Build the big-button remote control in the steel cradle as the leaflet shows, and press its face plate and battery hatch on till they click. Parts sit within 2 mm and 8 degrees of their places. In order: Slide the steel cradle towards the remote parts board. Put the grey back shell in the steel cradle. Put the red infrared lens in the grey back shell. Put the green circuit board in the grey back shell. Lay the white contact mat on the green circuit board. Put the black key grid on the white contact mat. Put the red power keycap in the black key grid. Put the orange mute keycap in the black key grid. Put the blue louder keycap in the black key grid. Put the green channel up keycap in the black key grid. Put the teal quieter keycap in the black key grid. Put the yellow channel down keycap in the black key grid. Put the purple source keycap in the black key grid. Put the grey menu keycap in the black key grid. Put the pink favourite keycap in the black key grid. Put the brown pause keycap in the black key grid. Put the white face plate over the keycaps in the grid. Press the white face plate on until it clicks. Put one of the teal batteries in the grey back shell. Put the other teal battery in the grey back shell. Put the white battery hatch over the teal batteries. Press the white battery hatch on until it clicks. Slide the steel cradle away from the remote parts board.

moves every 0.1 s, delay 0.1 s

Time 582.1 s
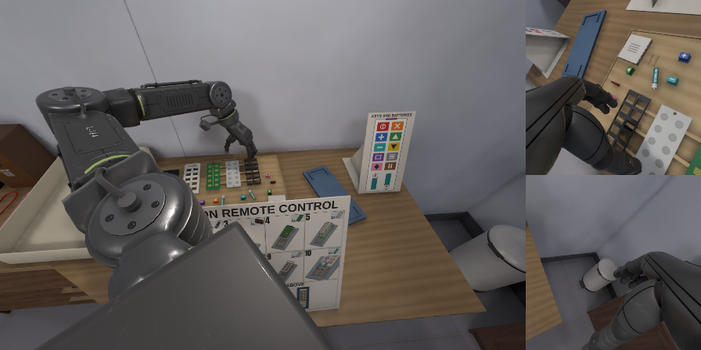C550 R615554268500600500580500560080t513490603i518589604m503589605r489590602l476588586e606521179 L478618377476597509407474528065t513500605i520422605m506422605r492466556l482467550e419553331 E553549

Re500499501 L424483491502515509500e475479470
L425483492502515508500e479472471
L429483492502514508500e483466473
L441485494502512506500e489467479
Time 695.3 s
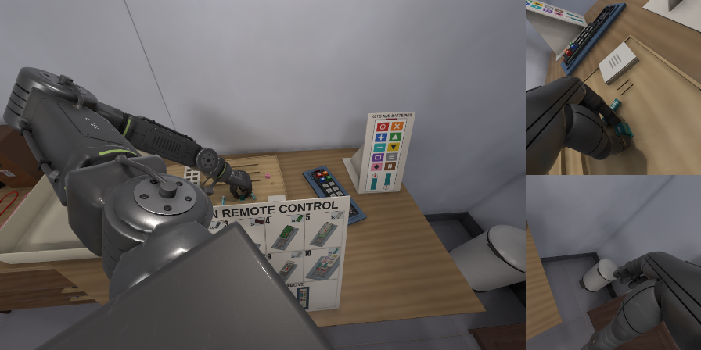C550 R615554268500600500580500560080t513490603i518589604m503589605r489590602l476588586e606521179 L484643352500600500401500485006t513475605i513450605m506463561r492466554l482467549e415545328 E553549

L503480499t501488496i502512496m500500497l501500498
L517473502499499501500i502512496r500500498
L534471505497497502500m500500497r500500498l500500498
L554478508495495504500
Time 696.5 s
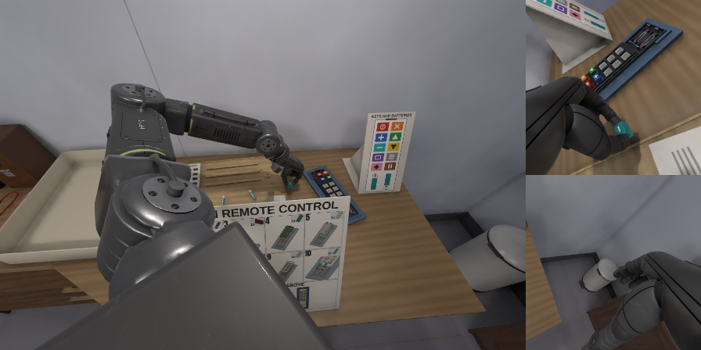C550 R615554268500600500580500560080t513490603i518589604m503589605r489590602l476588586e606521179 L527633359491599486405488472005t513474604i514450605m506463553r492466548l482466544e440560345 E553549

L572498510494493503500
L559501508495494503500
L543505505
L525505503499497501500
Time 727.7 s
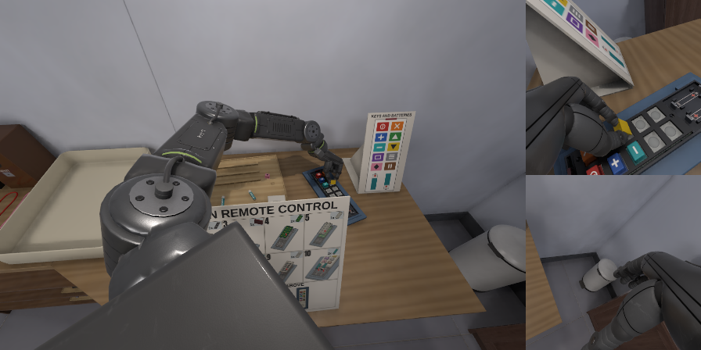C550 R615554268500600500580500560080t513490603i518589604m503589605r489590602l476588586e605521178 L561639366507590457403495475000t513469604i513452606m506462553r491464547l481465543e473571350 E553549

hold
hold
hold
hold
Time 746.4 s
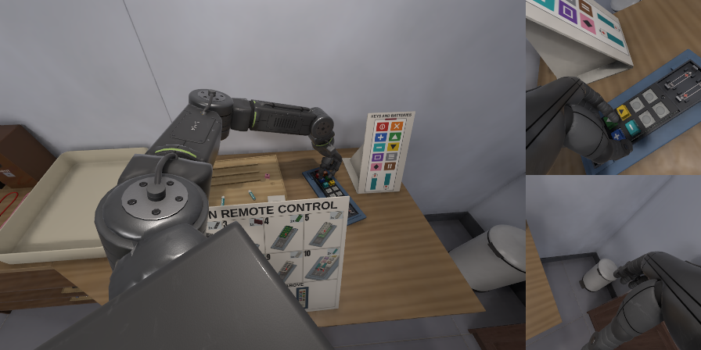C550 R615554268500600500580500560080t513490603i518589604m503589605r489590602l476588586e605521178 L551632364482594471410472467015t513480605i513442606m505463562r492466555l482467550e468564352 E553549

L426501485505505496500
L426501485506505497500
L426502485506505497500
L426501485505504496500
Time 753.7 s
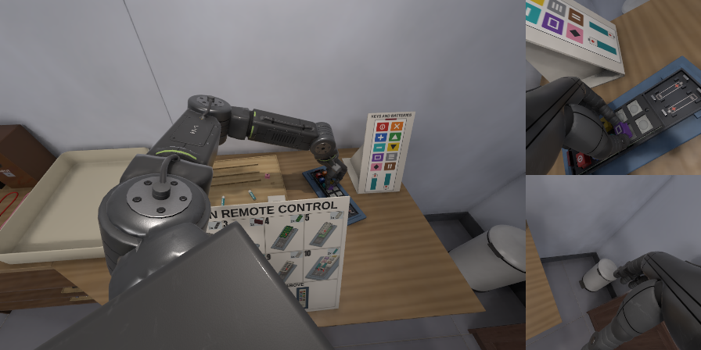C550 R615554268500600500580500560080t513490603i518589604m503589605r489590602l476588586e605521178 L558636358489597479410481460005t513473604i513450605m506462553r492464547l482465543e469568351 E553549

L500506500
L500504501t501491497i501509497
Lt500497499i500503499
L500501501t500502500i500498500
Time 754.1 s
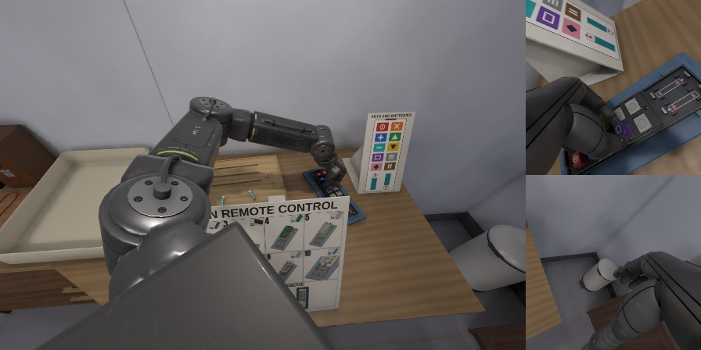C550 R615554268500600500580500560080t513490603i518589604m503589605r489590602l476588586e605521178 L558638358488597479410481460001t513471604i513452605m506463553r492464547l482465543e470569351 E553549

Lt500504501i500496501
Lt500504501i500496501
Lt500506500i499493500m500501503r500501502l500501502
Lt500504500i499493500m500501506r500501504l501502504
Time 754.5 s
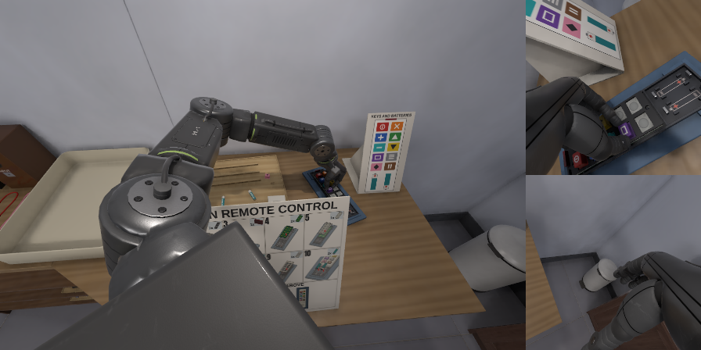C550 R615554268500600500580500560080t513490603i518589604m503589605r489590602l476588586e605521178 L558638358489597479410481460008t513476604i513447606m506463553r492464547l481465543e470569351 E553549

Lm500501507r500501504l501502505
Lt500501500r500501505l501501504
Lt500501500m499500504r500501505l500500503
hold
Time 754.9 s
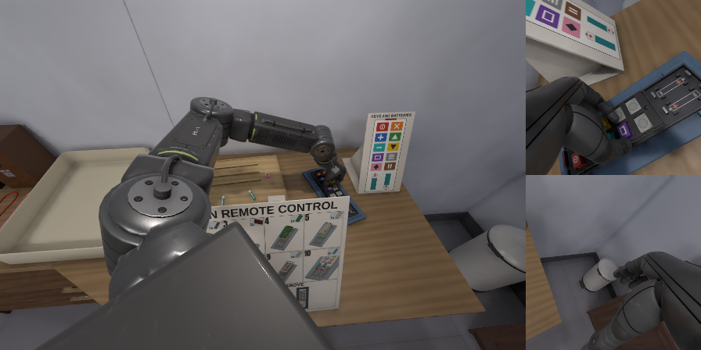C550 R615554268500600500580500560080t513490603i518589604m503589605r489590602l476588586e605521178 L558639358488597479410481460013t513479604i513442606m506464560r492466552l482467548e470569351 E553549

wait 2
L499498499
L499490499
L496481498
L480478494501502499500
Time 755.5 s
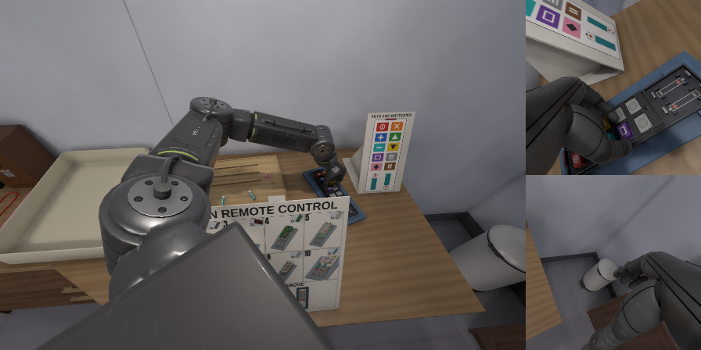C550 R615554268500600500580500560080t513490603i518589604m503589605r489590602l476588586e605521178 L558638358488597479410481460014t513479604i513442606m505464562r492466555l482467549e470569351 E553549

L461481489502504499500
L443488485502507499500
L432494483503508499500
L426498481502509499500
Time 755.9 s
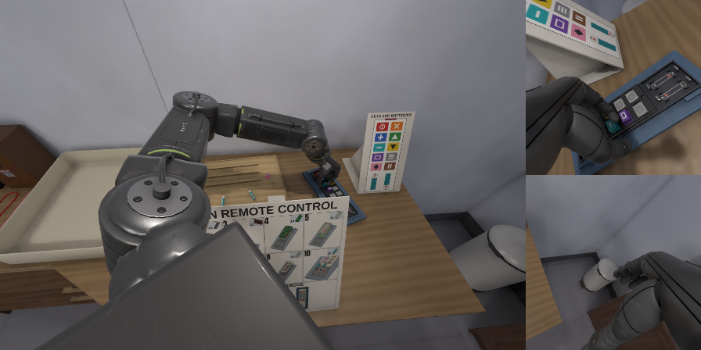C550 R615554268500600500580500560080t513490603i518589604m503589605r489590602l476588586e605521178 L546632355489598482409483463014t513479604i513442606m505464562r492466555l482467549e455564350 E553549

L425500480502509498500
L424501480502509498500
L424501480502509498500
L423501479502510498500
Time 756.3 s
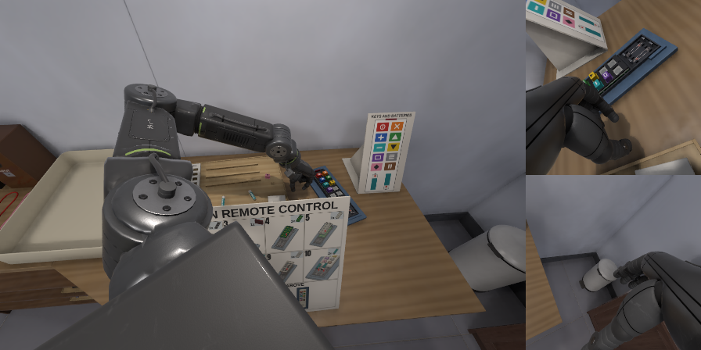C550 R615554268500600500580500560080t513490603i518589604m503589605r489590602l476588586e605521178 L527632351490598486406486470014t513479604i513442606m505464562r492466555l482467549e439559345 E553549

L423501479502510499500e446467463
L424501480502509498500e451467459
L424502480502509498500
L424502480502509498500
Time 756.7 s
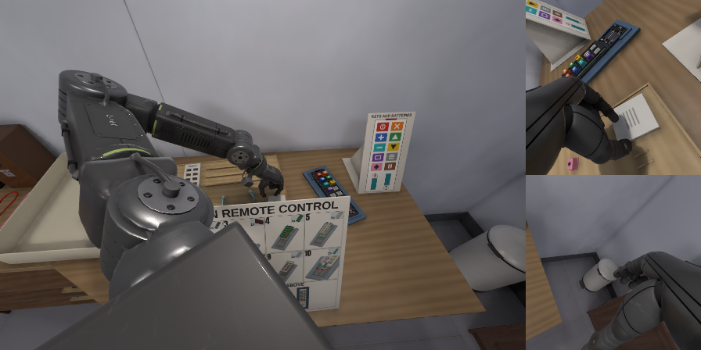C550 R615554268500600500580500560080t513490603i518589604m503589605r489590602l476588586e606521179 L501633345491599490402489481014t513479604i513442606m505464562r492466555l482467549e419545331 E553549

L424502480503509498500
L423501481503509498500e464477445
L423501482503509498500e461491435
L423501481502509497500
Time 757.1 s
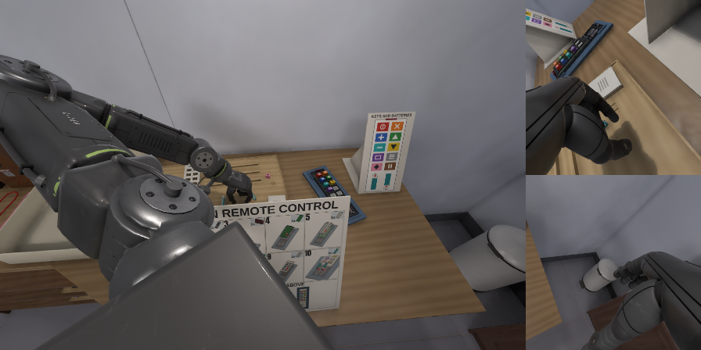C550 R615554268500600500580500560080t513490603i518589604m503589605r489590602l476588586e606521179 L477633339492599494401491490014t513479604i513442606m505464562r492466555l482467549e407537315 E553549

L424501480502509497500
L425502479501509496500
L426502479501509496500e482509436
L426503478501509496500e490500450
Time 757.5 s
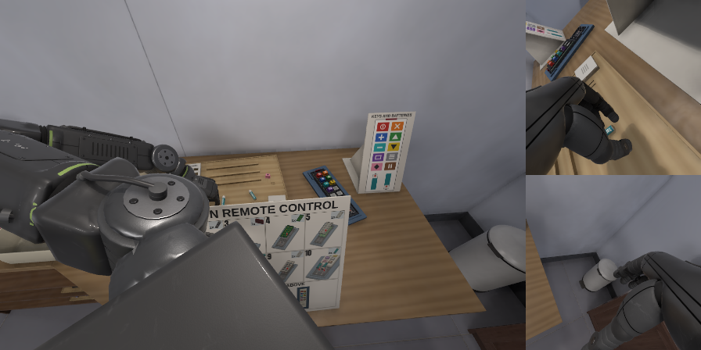C550 R615554268500600500580500560080t513490603i518589604m503589605r489590602l476588586e606521179 L457633335494600497400494498014t513479604i513442606m505464562r492466555l482467549e399539298 E553549

L425502479501509497500e495495461
L426502480502509497500e498493472
L430502482502508497500e499496479
L443505485501507498500
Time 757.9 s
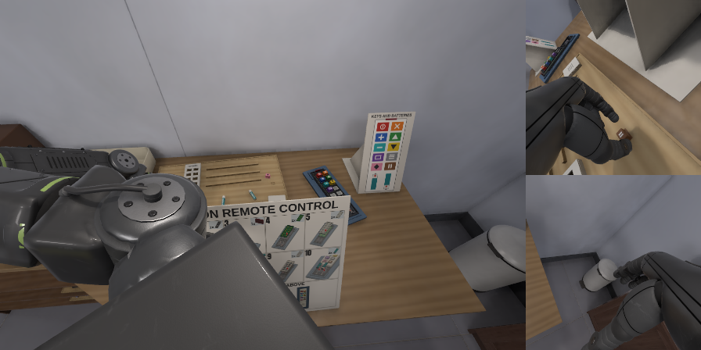C549 R615554268500600500580500560080t513490603i518589604m503589605r489590602l476588586e606521179 L435634329498600499400498507014t513479604i513442606m505464562r492466555l482467549e397540283 E553549

L458508490501505499500
L475508494
hold
hold
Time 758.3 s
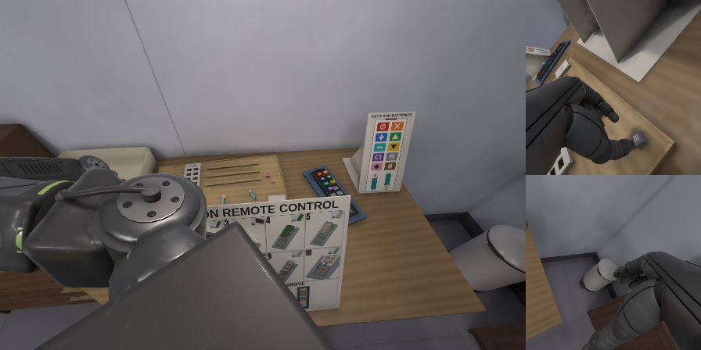C549 R615554268500600500580500560080t513490603i518589604m503589605r489590602l476588586e606521179 L419636326500600500401500514014t513479604i513442606m505464562r492466555l482467549e396541280 E553549

hold
L500499499500500500500
L500499499
L500500499
L500506499
L500513499500501500500
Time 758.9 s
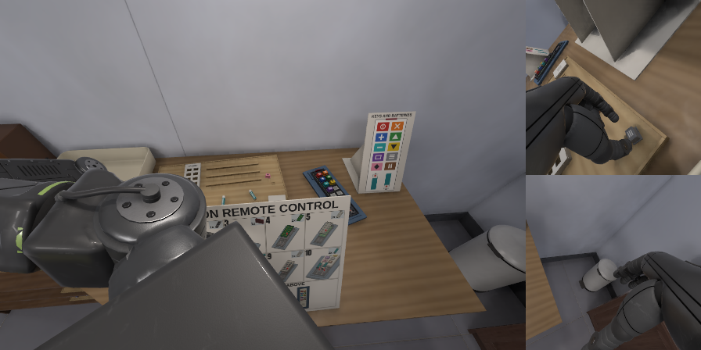C549 R615554268500600500580500560080t513490603i518589604m503589605r489590602l476588586e606521179 L419637325500600500401500514014t513479604i513442606m505464562r492466555l482467549e396541280 E553549

L500516499
L500516499
L500511499
Lt500497500i500504500
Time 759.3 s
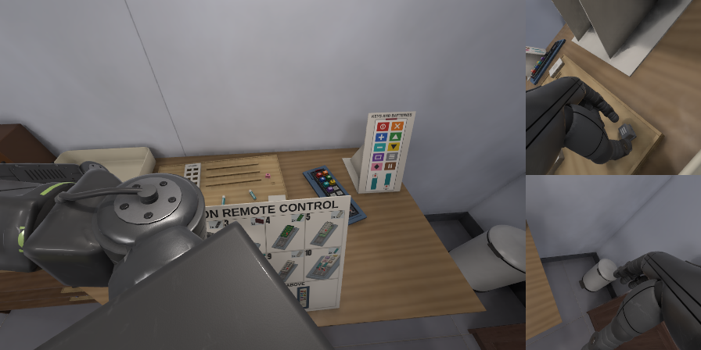C549 R615554268500600500580500560080t513490603i518589604m503589605r489590602l476588586e606521179 L419641325500600500401500515014t513479604i513442606m505464562r492466555l482467549e396544281 E553549

L500502499t500495500i500506500
Li500506500
Lt500496500i500506500
Lt500496500i501506500
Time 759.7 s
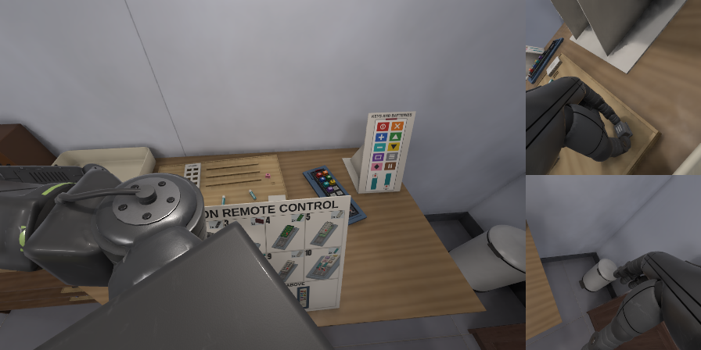C549 R615554268500600500580500560080t513490603i518589604m503589605r489590602l476588586e606521179 L419643325500600500401500515007t513475604i513447606m505464562r492466555l482467549e396546281 E553549

Lt500496500i501504500
Lt500497499i501505498
Lt500492497i501509496m500500498r499500498l501500499
Lt501488496i502513495m500500497l501500498
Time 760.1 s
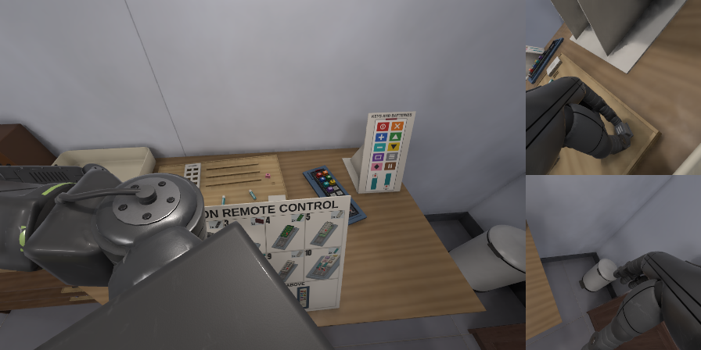C549 R615554268500600500580500560080t513490603i518589604m503589605r489590602l476588586e606521179 L419643325500600500401500515005t513474605i513449606m505464562r492466555l482467549e396545281 E553549

L500498499i501511496r500500497
L500490499i502511496m500500497l501500498
L502481501r500500498l500500498
L514474507m500500497r500500498
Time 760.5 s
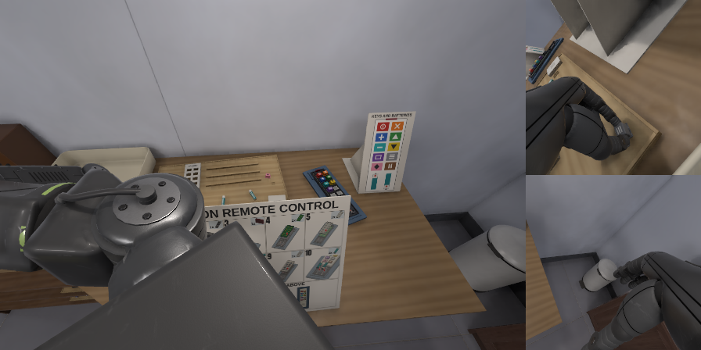C550 R615554268500600500580500560080t513490603i518589604m503589605r489590602l476588586e606521179 L419642325500600500401500515005t512474604i513450605m505464559r492467552l483467547e396545281 E553549

L529472515
L546479524t502488496m500500497r500500498l500499498e504484524
L558487530e505491535
L565495533500499500500e507496544
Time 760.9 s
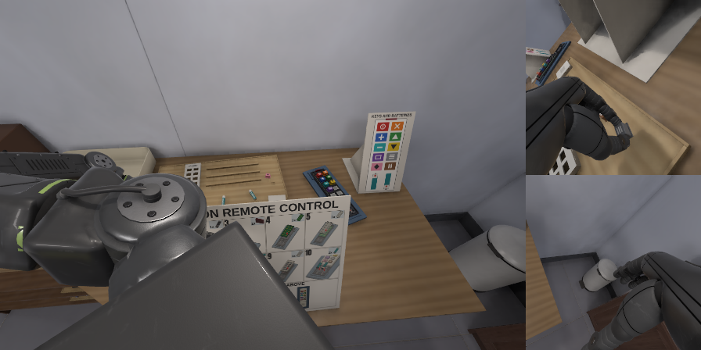C549 R615554268500600500580500560080t513490603i518589604m503589605r489590602l476588586e606521179 L425634329499600500401499515005t513474604i514450605m505464556r492467550l482467546e397540283 E553549

L567498534m500499498r500499498l500499498e510501549
L569499534e514501554
L570498533500498500500e518503556
L571498532
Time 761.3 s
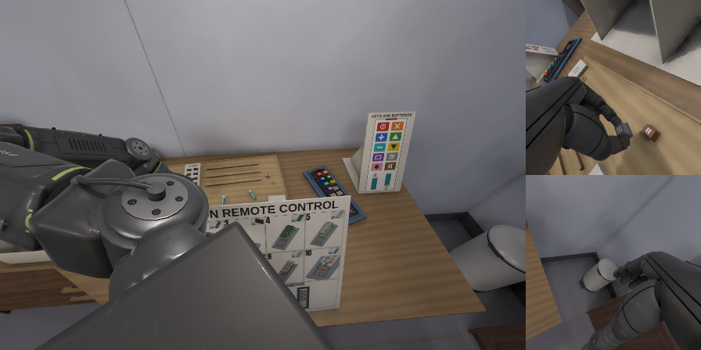C550 R615554268500600500580500560080t513490603i518589604m503589605r489590602l476588586e606521179 L448633341499600500401499514005t513474604i514450605m505463553r492466548l482465543e401539302 E553549

L571499531500497501500r500499499
L571499530
L572499529500497501500
L573498527500496501500
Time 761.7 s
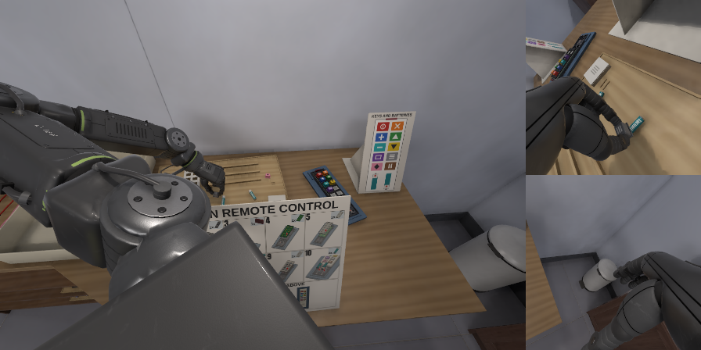C550 R615554268500600500580500560080t513490603i518589604m503589605r489590602l476588586e606521179 L467633349497600499401498512005t513474604i514450605m505462553r492465547l482465543e407540315 E553549

L574498525500495502500
L575498523500494503500
L576498521499493503500
L576499519499492504500
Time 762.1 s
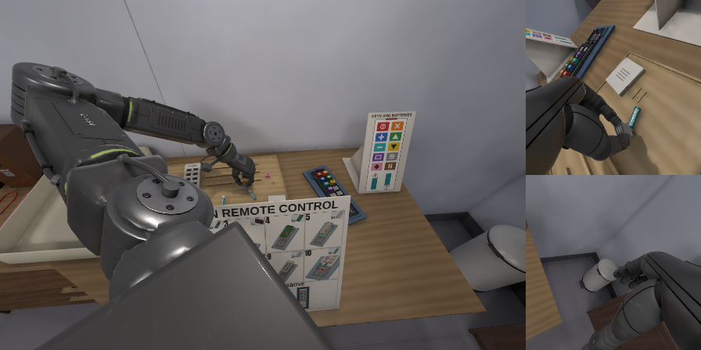C550 R615554268500600500580500560080t513490603i518589604m503589605r489590602l476588586e606521179 L489633358495600497400495508005t513474604i514450605m505462553r492465547l482465543e418544330 E553549

L577498516499490505500
L577498513498489506500
L578498511498487506500
L578498507497486507500
